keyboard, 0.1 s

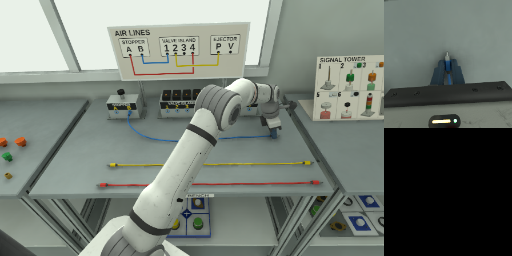R 347 634 698, 30 95 0, -1 1 -100, 13. Base. Camera 648, -2 64 77, 100 4 0

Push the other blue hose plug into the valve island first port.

> a6 r12 w1 q2 x13
